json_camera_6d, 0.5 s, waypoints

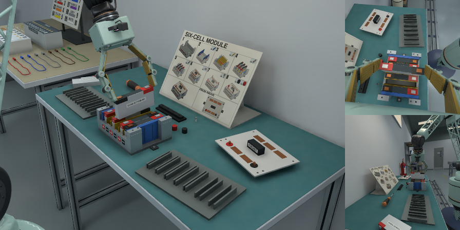R -130 -81 1215, 35 93 9, -78 35 -52, 147. Camera 668, 0 -89 -46
{"arm": {"position": [-0.130, -0.081, 1.215], "rotation": [0.514, -0.110, -0.851, -0.782, 0.349, -0.517], "gripper": 0.147}}

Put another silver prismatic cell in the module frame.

{"arm": {"position": [-0.130, -0.065, 1.222], "rotation": [0.522, -0.121, -0.844, -0.777, 0.340, -0.529], "gripper": 0.131}}
